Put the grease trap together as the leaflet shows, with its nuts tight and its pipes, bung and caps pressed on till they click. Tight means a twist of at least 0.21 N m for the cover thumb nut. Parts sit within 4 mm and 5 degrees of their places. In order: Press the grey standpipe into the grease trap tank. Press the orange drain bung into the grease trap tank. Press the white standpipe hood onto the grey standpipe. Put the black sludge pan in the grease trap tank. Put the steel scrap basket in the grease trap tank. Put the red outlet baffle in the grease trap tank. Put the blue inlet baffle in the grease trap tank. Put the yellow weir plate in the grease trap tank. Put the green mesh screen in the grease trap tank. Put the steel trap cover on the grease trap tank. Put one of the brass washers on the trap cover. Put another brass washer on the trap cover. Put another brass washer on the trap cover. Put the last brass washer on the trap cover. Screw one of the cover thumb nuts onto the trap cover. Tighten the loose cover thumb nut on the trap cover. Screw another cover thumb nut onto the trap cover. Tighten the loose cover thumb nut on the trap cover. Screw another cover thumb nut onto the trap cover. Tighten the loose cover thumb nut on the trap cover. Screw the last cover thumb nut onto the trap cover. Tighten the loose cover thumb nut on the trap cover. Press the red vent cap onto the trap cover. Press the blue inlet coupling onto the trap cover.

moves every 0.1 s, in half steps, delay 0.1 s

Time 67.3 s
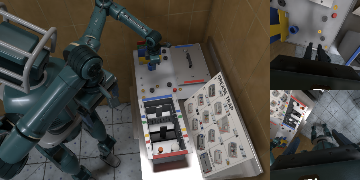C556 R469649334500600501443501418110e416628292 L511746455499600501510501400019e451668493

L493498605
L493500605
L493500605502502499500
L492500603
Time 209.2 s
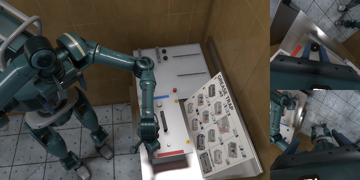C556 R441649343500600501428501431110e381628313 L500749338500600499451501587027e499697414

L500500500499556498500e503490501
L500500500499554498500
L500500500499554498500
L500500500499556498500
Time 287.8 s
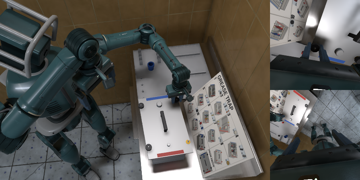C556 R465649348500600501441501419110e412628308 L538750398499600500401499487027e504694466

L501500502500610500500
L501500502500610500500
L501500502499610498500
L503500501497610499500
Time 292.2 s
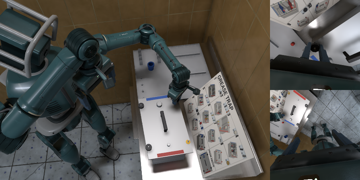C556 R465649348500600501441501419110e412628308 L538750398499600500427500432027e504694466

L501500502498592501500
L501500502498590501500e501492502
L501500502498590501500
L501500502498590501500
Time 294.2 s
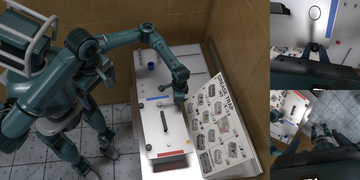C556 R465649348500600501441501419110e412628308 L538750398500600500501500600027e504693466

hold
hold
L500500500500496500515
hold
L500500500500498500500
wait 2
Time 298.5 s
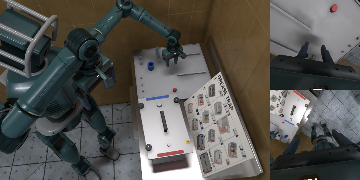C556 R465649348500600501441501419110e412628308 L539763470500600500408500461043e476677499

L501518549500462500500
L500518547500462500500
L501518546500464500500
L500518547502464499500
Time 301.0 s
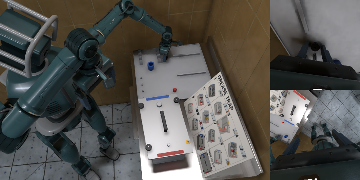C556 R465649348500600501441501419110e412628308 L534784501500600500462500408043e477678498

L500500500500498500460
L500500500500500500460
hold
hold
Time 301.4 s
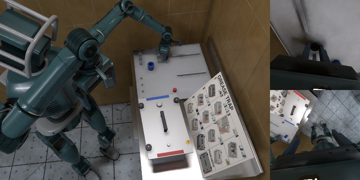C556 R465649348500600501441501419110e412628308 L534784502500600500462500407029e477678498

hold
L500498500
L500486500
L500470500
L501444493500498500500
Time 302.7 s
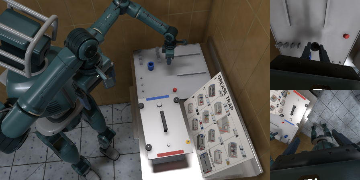C556 R465649348500600501441501419110e412628308 L536760472500600501491501400028e472673500

L508468402498470501500
L509468399500470500500
L508470402500472500500
L509470399500472500500
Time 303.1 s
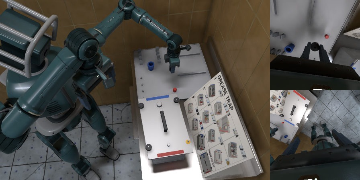C556 R465649348500600501441501419110e412628308 L538753450500600501513501401028e479678496

L509468399500470500500
L509468399500470500500
L510468401500470500500
L509470399498470501500
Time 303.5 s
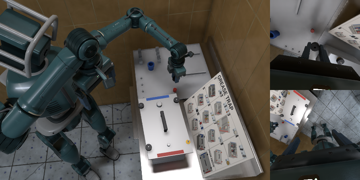C556 R465649348500600501441501419110e412628308 L540746428500600501535501406028e490686487

L509472399498470501500e550518431
L509478399500470500500
L510484398501472497500
L509492396499470498500
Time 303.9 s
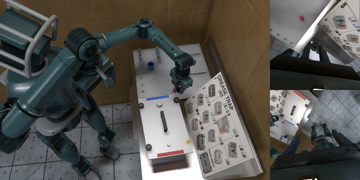C556 R465649348500600501441501419110e412628308 L542740405500600500555501417028e501691472

L509496394500470500500
L509498394500470500500
L510498393499470498500
L509498396499470498500
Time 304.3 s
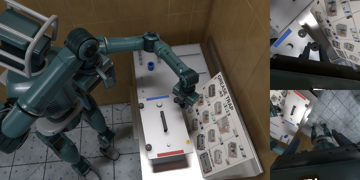C556 R465649348500600501441501419110e412628308 L544739382500600501573501432028e509694451

L509498396499468498500
L509498396500470500500
L509498399500472500500
L507500418499476498500e490486415
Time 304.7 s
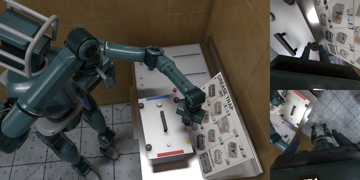C556 R465649348500600501441501419110e412628308 L545739359499600501587501451028e511695428

L506504438499482498500e488486437
L506512468499490498500
L503520487
L502516499
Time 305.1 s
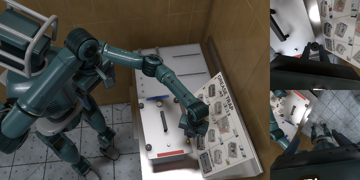C556 R465649348500600501441501419110e412628308 L546740348500600501592500461028e509692412

L500508500
hold
L500500500
hold
hold
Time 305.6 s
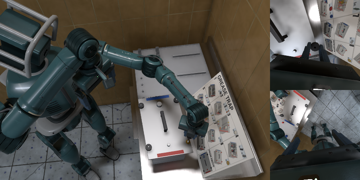C556 R465649348500600501441501419110e412628308 L546742347500600501592500461028e508693412

L500500500
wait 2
L499500498
L497502495
L495502491
L496502488498500501500
L496502488
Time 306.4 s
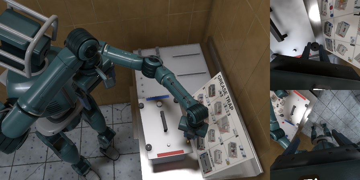C556 R465649348500600501441501419110e412628308 L546742346500600500592500461028e508694411

L495502489
L495502491499500498500
L497504495
L499506498
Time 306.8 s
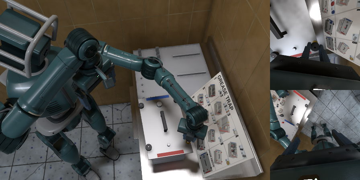C556 R465649348500600501441501419110e412628308 L545743344500600499592500461028e508694410

L502508499
L502510499
L500510500
L500510500
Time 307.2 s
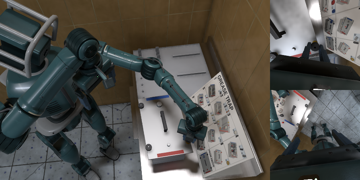C556 R465649348500600501441501419110e412628308 L545745344500600499592500461028e507695410

L500512500
L500512500
L500512500
L500508500
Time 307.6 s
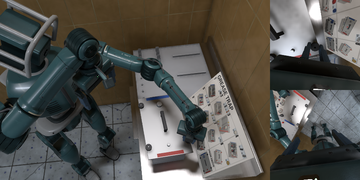C556 R465649348500600501441501419110e412628308 L545747344500600499592499461028e507696410

L500504500
hold
hold
L500500500
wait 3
L500502500500544500506
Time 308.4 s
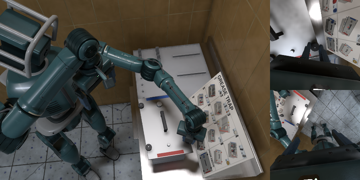C556 R465649348500600501441501419110e412628308 L545748344500600499592500461028e507696410

L500504500500588500500
L500504500499602498500
L500504500499604498500
L500504500500604500500e501494502
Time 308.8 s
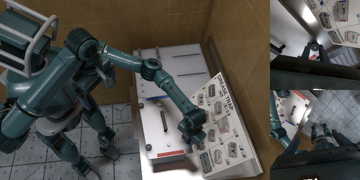C556 R465649348500600501441501419110e412628308 L545748344500600499561499420028e507696410

L500504500500604500500
L500504500500604500500
L500504500502604499500
L500504500502606499500e500492500
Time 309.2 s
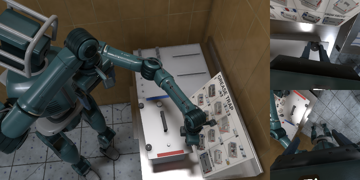C556 R465649348500600501441501419110e412628308 L545748344500600499496499400028e507695410

L500504500500604500500
L498504501500604500500
L498504501500604500500
L498504501500604500500
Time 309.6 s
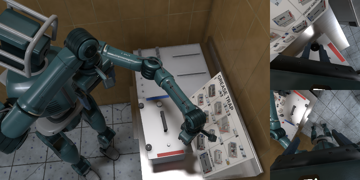C556 R465649348500600501441501419110e412628308 L545748344500600499420500440028e508694410

L498504501500604500500e502492504
L498504501500604500500
L499504503499604498500
L499504503499604498500
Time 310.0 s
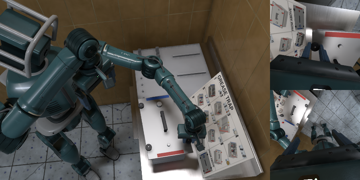C556 R465649348500600501441501419110e412628308 L545748344500600499401500515028e508692410

L501504502502604499500
L501502502502604499500
L501502502502604499500e499494503
L501502502500604500500
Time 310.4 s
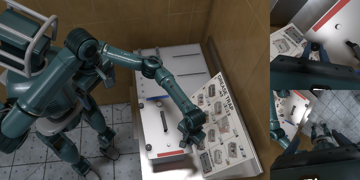C556 R465649348500600501441501419110e412628308 L545748344500600499441501580028e508692410

L501502502499604498500
L501502502499604498500
L501502502500602500500e501490502
L501502502500602500500
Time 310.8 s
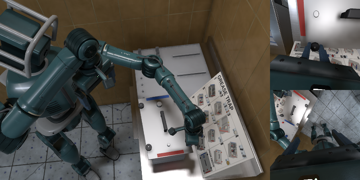C556 R465649348500600501441501419110e412628308 L545748344501600499516501599027e508692411

L501502502499598498500
L501502502499562498500
L500502500502520499500
hold
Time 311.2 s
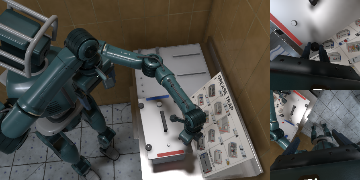C556 R465649348500600501441501419110e412628308 L545748344500600498572501569027e508691411

L500502500500500500500
hold
L501502502500492500514
L500502500500454500508
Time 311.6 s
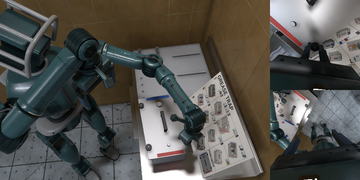C556 R465649348500600501441501419110e412628308 L545748344500600499574501568027e508691411

L500502500501412502500
L499500498501394502500
L500500500500394500500e502496499
L500500500500394500500
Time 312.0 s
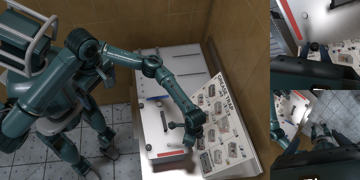C556 R465649348500600501441501419110e412628308 L545748344500600499527501596035e508692410

L500498500500392500500
L500500500501392502500
L500500500501394502500
L500500500500394500500
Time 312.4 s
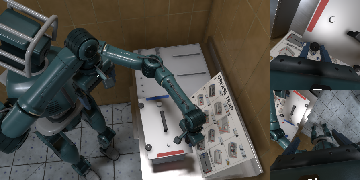C556 R465649348500600501441501419110e412628308 L545748344500600499449501586035e508692410

L500500500500392500500e500502500
L500500500500394500500
L500500500500392500500
L500500500499392503500
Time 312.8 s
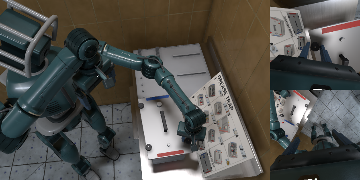C556 R465649348500600501441501419110e412628308 L545748344501600500402501522035e508693410

L500500500499392503500e500500500
L500502500500394500500
L500500500500394500500
L500500500501394502500
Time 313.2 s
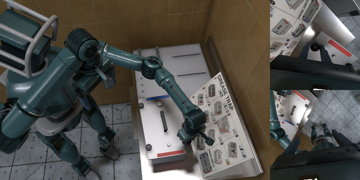C556 R465649348500600501441501419110e412628308 L545748344501600499418500443035e508694410

L500500500501392502500
L500500500500392500500e500500500
L500500500500390500500
L500500500500394500500
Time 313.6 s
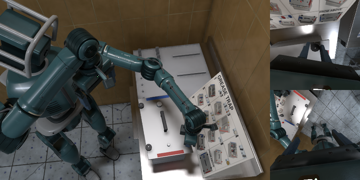C556 R465649348500600501441501419110e412628308 L545748344500600500485500401035e507695410

L497502499500394500500
L500500500500394500500
L500500500498392501500e503500501
L500500500498392501500
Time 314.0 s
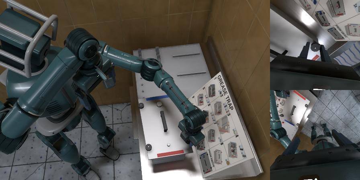C556 R465649348500600501441501419110e412628308 L545748344501600500562499421035e507696410

L500498500500394500500
L500500500501394502500
L500500500501408502489
L500502500500482500500
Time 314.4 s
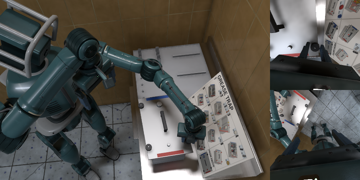C556 R465649348500600501441501419110e412628308 L545748344500600499600500491035e507697409

L500502500499564498500
L500500500500600500500e502488504
L500500500500608500500
L500500500500610500496
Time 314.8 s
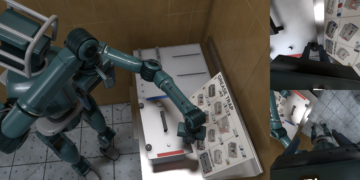C556 R465649348500600501441501419110e412628308 L545748344500600499597499476028e507697409

L500500500500608500500
L500500500499606498500
L498500501499606498500e504492507
L498500501499608498500
